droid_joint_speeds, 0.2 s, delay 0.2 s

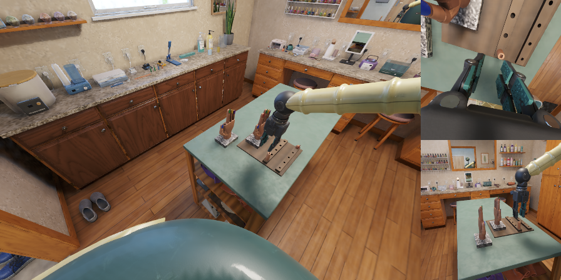R joints 117 7 57 98 -64 -58 -98, 677 163 142, 0 4 -100, -11 -99 -4, 34. Torso joints 656. Base. Camera 113 51 686, 54 45 -72, 64 -77 0

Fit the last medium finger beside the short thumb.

[-0.06, -0.01, -0.06, 0.01, -0.07, 0.08, 0.03, 0.69, 0.001, 0.000, 0.000, 0.00]
